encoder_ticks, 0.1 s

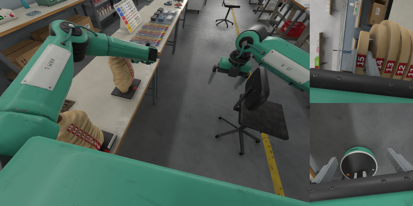R joints 82 41 -74 98 -95 101 -120, 611 -210 1054, 0 1 -100, -9 -100 0, 110. L joints 96 20 -126 69 -139 109 36, 767 369 1060, 25 96 -15, -1 -15 -99, 19. Torso joints 675. Base. Camera 130 16 1458, 59 13 -80, 22 -98 0
2980,2515,1203,3159,970,3194,685,110,3143,2281,619,2831,462,3283,2456,19,675,0,0,2048

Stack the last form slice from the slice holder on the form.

2979,2514,1202,3158,970,3194,684,110,3142,2281,618,2830,462,3282,2455,34,675,0,0,2048
